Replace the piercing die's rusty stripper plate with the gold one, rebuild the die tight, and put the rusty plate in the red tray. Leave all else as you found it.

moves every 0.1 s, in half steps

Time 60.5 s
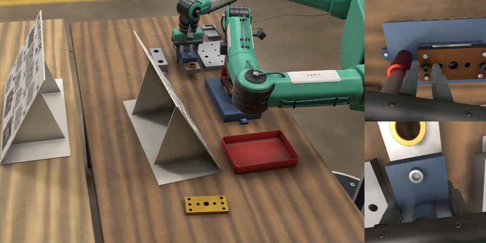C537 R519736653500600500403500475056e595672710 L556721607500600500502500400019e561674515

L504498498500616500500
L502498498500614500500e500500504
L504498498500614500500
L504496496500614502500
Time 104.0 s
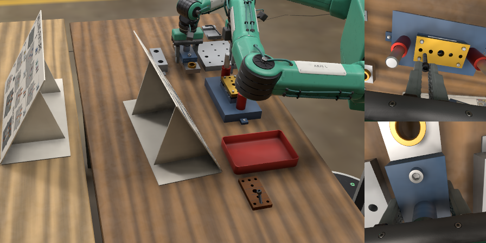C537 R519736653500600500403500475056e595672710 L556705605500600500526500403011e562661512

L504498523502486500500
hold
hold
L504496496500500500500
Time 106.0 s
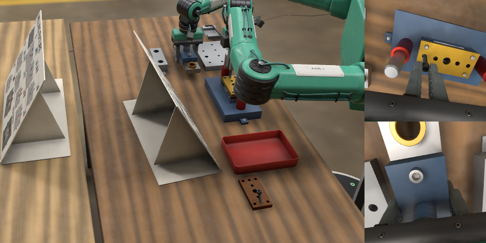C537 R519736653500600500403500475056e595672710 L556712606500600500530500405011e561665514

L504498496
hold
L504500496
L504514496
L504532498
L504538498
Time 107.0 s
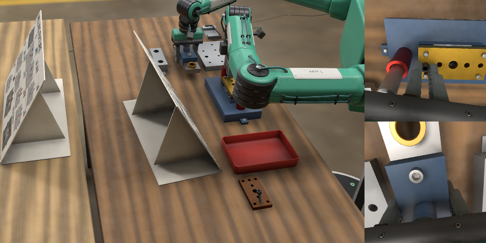C537 R519736653500600500403500475056e595672710 L556720607500600500509500400011e561669514

L507500493498618500500e498508500
L507500493498618500500e500508502
L507500493498616500500
L507500493498616500500
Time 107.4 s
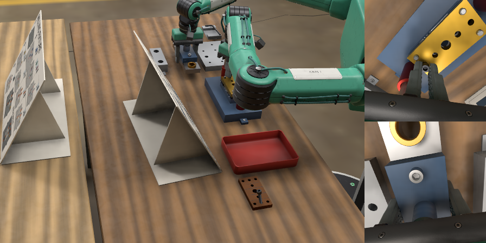C537 R519736653500600500403500475056e595673710 L556720607500600501426501433011e561670514

L507500493498618502500
L507500493498618502500e498504504
L507500493496616502500e500502504
L507500493496616500500e498502504
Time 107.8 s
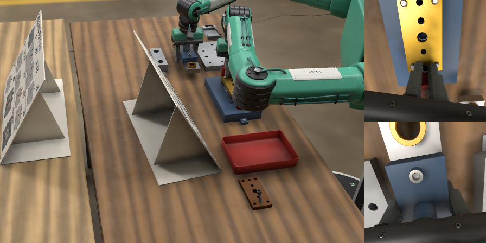C537 R519736653500600500403500475056e595672710 L556720607500600501401499510011e561671514

L507500493498618500500e500508502
L507500493498618500500e500502504
L507500493498618502500
L507500493498618500500
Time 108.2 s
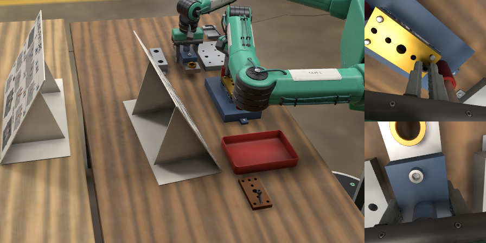C537 R519736653500600500403500475056e595672710 L556720607500600501441499581011e561671514

L507500495498610500500
L507500495498570500500
L507498495498528500500
hold
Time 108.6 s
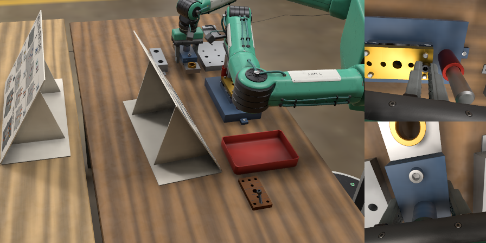C537 R519736653500600500403500475056e595672710 L556720607500600500489500599011e561672514

hold
L507498495500454500515
L507498495500408500508e500496500
L507498495500386498500
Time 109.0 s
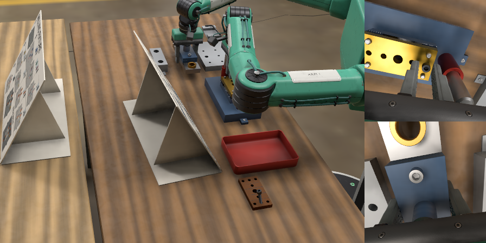C537 R519736653500600500403500475056e595672710 L556721607500600500459500591019e561672514

L504496496500384498500
L502498498500384500500e500498504
L502498496500384500500
L504496496500384500500
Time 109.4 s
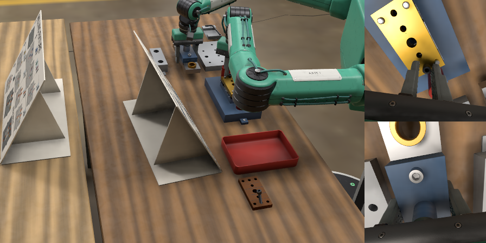C537 R519736653500600500403500475056e595672710 L556721606500600500405500531019e561671514

L504494498500384500500e500496504
L504496500500384500500
L502496498502384500500
L502498498502384500500
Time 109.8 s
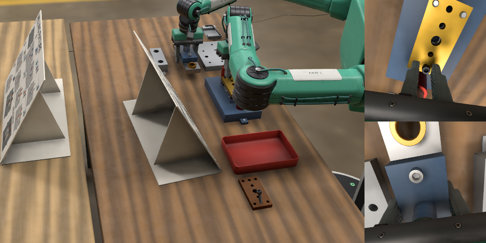C537 R519736653500600500403500475056e595673710 L556720607500600499409500459019e561671514

L504498496502384500500e500494502
L504498498502384500500
L504496498502384500500
L504498496500384498500
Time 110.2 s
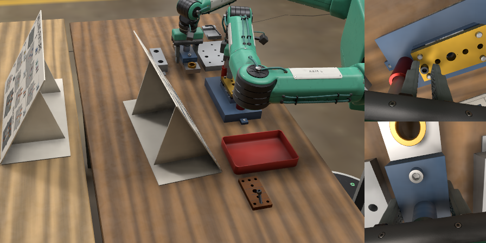C537 R519736653500600500403500475056e595672710 L556720607500600500479500402019e561670514

L502496498500384498500e500494502
L504498498502384500500
L504496498502384502500
L504496498500384500500
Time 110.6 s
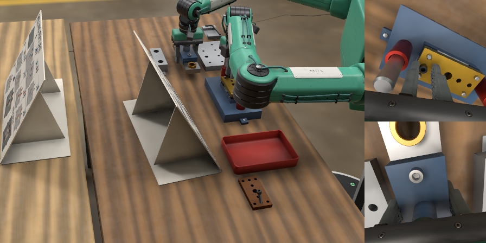C537 R519736653500600500403500475056e595672710 L557720607500600500559500419019e561669514

L502496498500400500481e500496504
L502498498500476500500
L504498496500562500500
L509498495500608500500
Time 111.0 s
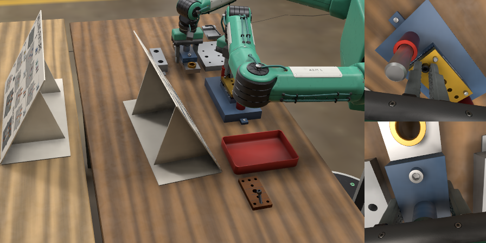C537 R519736653500600500403500475056e595672710 L556720607500600500574500433012e561668514

L509498495500618500500e500504502
L509498495498618500500
L509498495498618500500
L509496495498620500500
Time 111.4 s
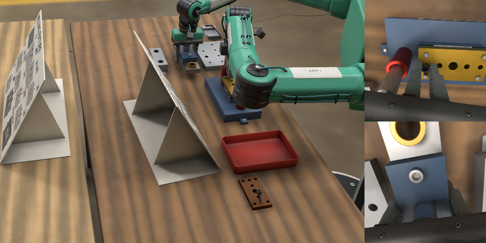C537 R519736653500600500403500475056e595672710 L556720607499600500501500400012e561669514

L509496495498620500500
L509496495498618500500e500502502
L509496495498618500500
L509496495498618500500
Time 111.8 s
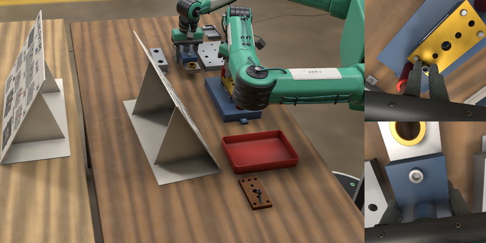C537 R519736653500600500403500475056e595672710 L556720607499600501434500425012e561670514

L509496495498618500500
L509496495496620500500e499502506
L509496495498620500500e498500504
L509496495498618500500
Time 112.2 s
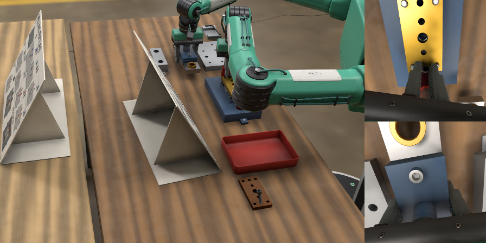C537 R519736653500600500403500475056e595672710 L556721607500600500400500509012e561671514

L509496495498618500500
L509496495498620502500
L509496495498620500500
L509496495498618500500e500502500
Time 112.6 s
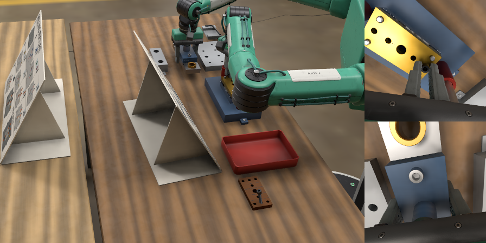C537 R519736653500600500403500475056e595672710 L556721607500600500440500580012e561672514

L509496495498618500500
L509496495498620500500
L509496495498620500500
L509496495498618500500e500502500
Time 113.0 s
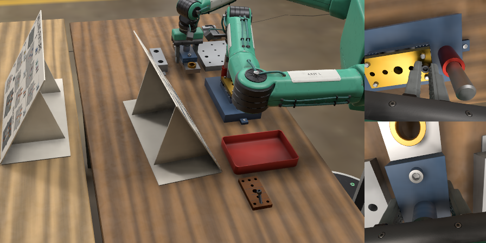C537 R519736653500600500403500475056e595672710 L556721607499600500520500598012e561673514

L509496495498618500500e500498502
L509496495498618500500e500500504
L509496495498612500500
L509496495498572498500
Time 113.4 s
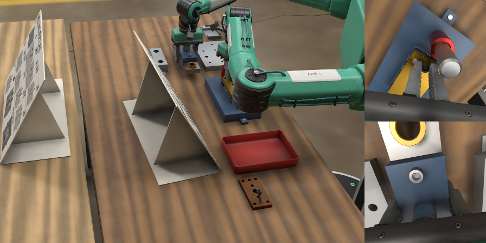C537 R519736653500600500403500475056e595672710 L556721607499600501580500560012e561673514

L509496495498530498500
hold
hold
L509496495500456500514
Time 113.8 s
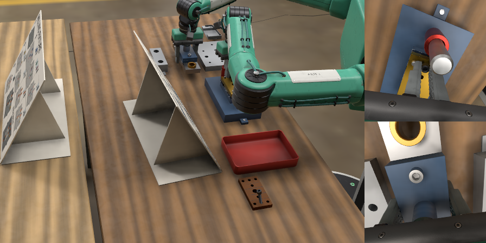C537 R519736653500600500403500475056e595672710 L556721607500600500591500542012e561673514

L509496495500410498507
L507496495500388498500e500500500
L502496496500386498500
L502498498500386500500
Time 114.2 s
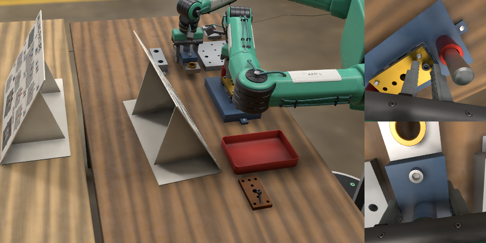C537 R519736653500600500403500475056e595672710 L556720606500600500541500591019e561673514

L504498498500386500500
L504498498500386500500
L504496498500386500500
L504496498500384500500
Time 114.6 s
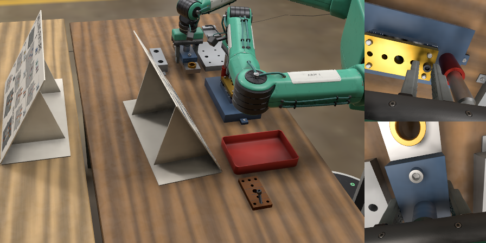C537 R519736653500600500403500475056e595672710 L556721606500600500461500592019e561674514

Re497496494 L504496498502384500500e500484500
L504498498502386500500
L502496498500386500500
L502498498500386498500e500496504
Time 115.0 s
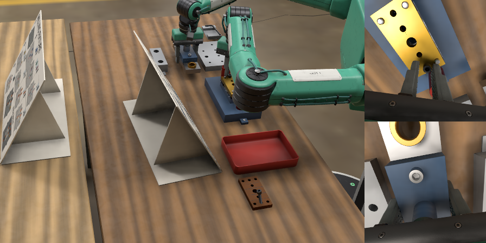C537 R519736653500600500403500475056e595672710 L556721607500600500406500533019e561672514

L502498496500386500500
L504496496502386500500
L504496498502386500500
L504498498500384500500
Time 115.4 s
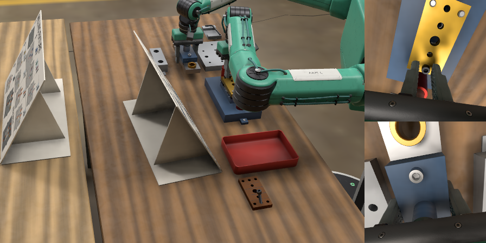C537 R519736653500600500403500475056e595672710 L556721606500600500412500453019e561671514

L504498498500384500500e499494506
L504496498502386500500
L504496498502386500500
L504498496500386500500
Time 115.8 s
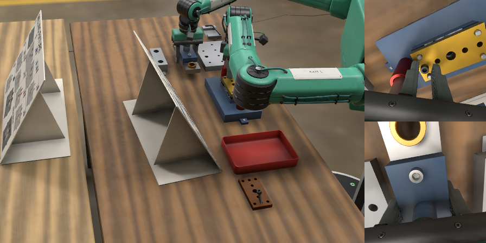C537 R519736653500600500403500475056e595672710 L557720607500600500475500403019e561670514

L502498498500386500500e500496504
L502496498502386500500
L504496498502384500500
L504496496502384500500e500500498
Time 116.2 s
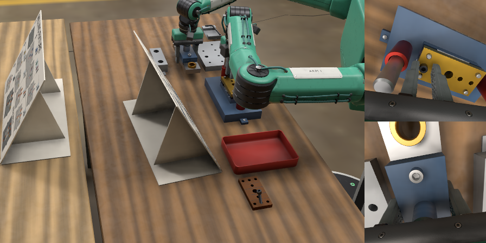C537 R519736653500600500403500475056e595672710 L556721606500600500554500416019e561669514

L504498498500402500481
L502496498500478500500
L506498497500562500500
L508498497500608500500e500502502
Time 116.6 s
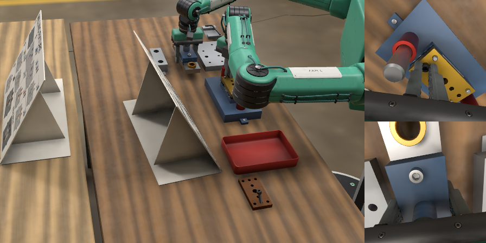C537 R519736653500600500403500475056e595671710 L556721607500600500570500429011e561669514

L508498497498618500500
L509498495498620500500
L509496495498620500500
L509496495498618500500
